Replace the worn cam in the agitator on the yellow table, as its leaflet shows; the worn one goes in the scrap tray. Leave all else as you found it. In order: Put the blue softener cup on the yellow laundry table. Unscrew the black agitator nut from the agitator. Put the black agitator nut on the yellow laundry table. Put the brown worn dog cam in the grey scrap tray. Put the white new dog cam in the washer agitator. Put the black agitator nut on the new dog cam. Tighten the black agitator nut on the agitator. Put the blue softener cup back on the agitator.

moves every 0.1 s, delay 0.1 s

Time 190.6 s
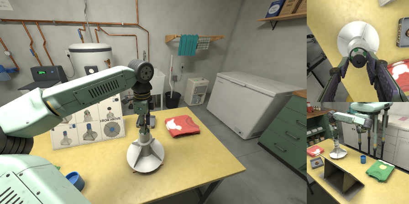C531 R489585336500600500511500599039e423543277

R500500500500498500500
hold
R500500500500500500485
hold
hold
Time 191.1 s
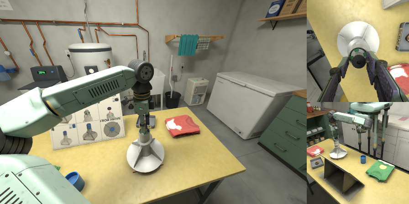C531 R489585336500600500507500600039e423543277

hold
hold
hold
R500500499499501500495
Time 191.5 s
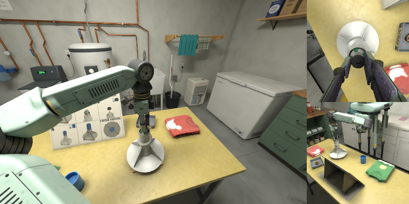C531 R489585337500600501507499600028e423543277

R500500499499509500500
R500500499500520500500
R500500499500535500500
R500499499500549500500e496528518
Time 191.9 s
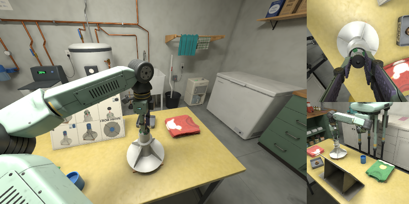C531 R489585337500600501525499597028e423545278

R500499499500557500500e497522515
R500500499499560500500e499512508
R500500499500560500500e500502502
R501500499500560500500e501498499
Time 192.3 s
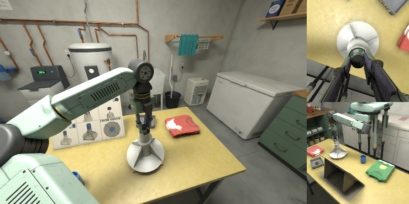C531 R489584336500600501586500550028e421552283

R501500499499559500500e500500501
R501500499499558500500e500502502
R501500499500560500500e500499500
R501500499500560500500e501496498
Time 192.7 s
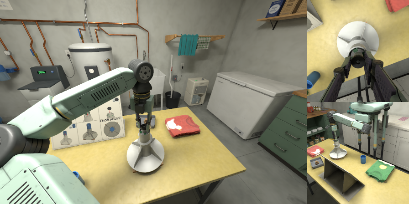C531 R489584336500600500595500470028e421553283

R501500499500559500500e500502502
R501500499500559500500e501502502
R501500499500560500500e501498500
R501500499500559500500e501497499
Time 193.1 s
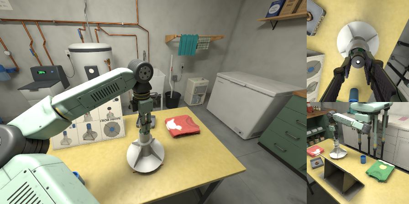C531 R489584336501600500542500409028e421553283

R501500499500559500500e500500501
R501500499500559500500e500501501
R501500498500560500500e500501501
R501500498500559500500e501500500
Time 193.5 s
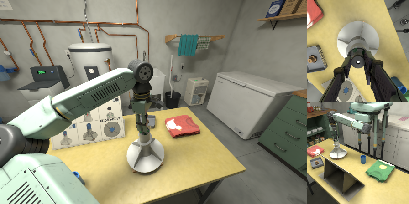C531 R489585336500600500461500408028e421553283

R500500498500558500500e501497498
R500500498500560500500e500501500
R500500498500559500500e500502502
R500500498499560500500e500499500
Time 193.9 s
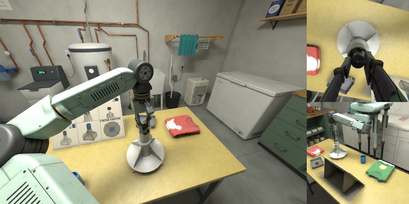C531 R488585336500600500406500467028e421552283

R500500498499550500500e500502501
R500500498500539500500e500504502
R500500498500524500500e500501501
hold
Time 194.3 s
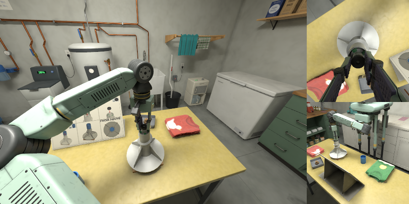C531 R489585336500600500405500530028e421553284

hold
hold
R500500500500500500500
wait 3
R500500500500500500515
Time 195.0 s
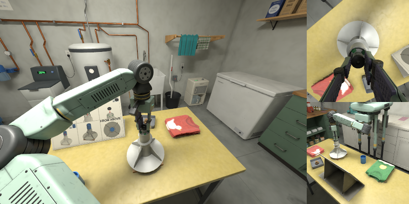C531 R489585336500600500406500535028e421554284

R500500500500500500511
hold
hold
R500500500500497500500
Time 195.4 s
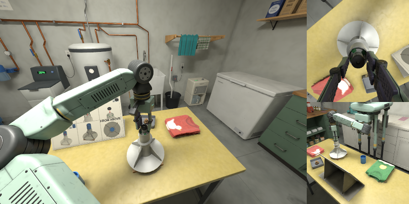C531 R489585336500600500406500535039e421554284

R500500499499488501500
R500500498499476501500
R500500499500460500500
R500500500500449500500e504473481
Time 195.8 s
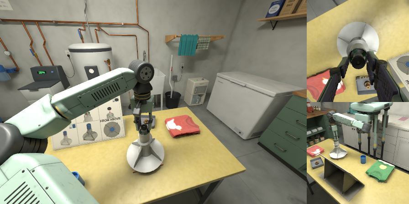C531 R489585336499600500401499513039e422551283

R499500500500442500500e504480486
R500500500500441500500e501493495
R500500500500441500500e499500499
R500500500500441500500e500500500
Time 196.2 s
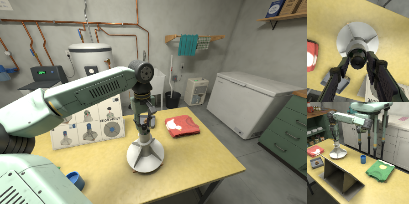C531 R489585336500600499422499437039e423544278

R500500500500441500500e499503501
R500500500501441500500e500498498
R500500500500442500500e501496497
R500500500500440500500e500499499
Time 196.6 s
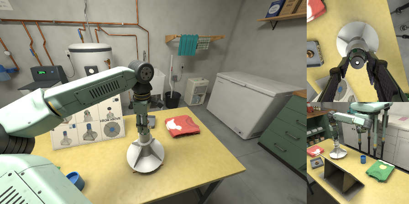C531 R489585335500600500493500400039e423544278

R500500501500440500500e499503502
R500500501500442500500e500501501
R500500500500441500500e500500499
R500500499500441500500e499501500
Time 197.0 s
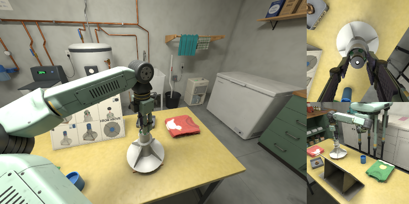C531 R490585336500600500569499428039e423544278

R500500499500440500500e499502502
R500500500500441500500e500501501
R500500500500441500500e501500500
R500500500500441500500e500501501
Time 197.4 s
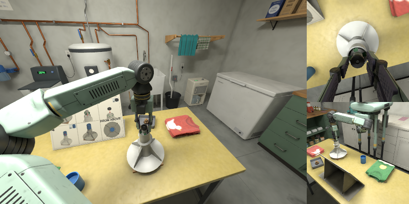C531 R490585336500600500600500503039e423544278

R500500500500441500500e501497498
R500500500500442500500e501496498
R500500500500441500500e501499500
R500500500500443500500e500502502
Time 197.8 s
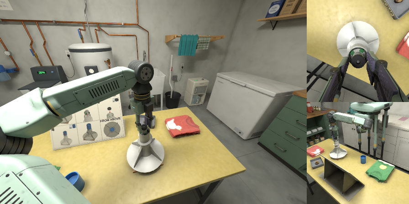C531 R489585336500600500564500577039e423543277

R500500500500454500500e500502502
R500499500500466500500
R500500500500480500500
hold
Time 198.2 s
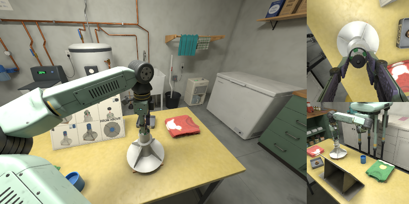C531 R489585336500600501510499599039e423543277

hold
hold
R500500500500500500461
hold
hold
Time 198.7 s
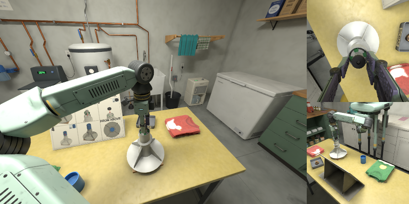C531 R489585336500600500507500600037e423542276

hold
hold
hold
hold
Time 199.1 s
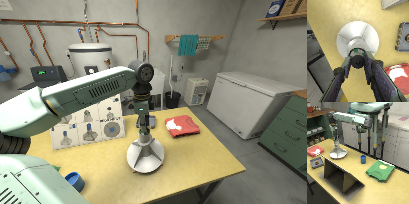C531 R489585337500600501507499600028e423542276

hold
R500500499499507500500
R500500499499518500500e497512508
R500500499499530500500
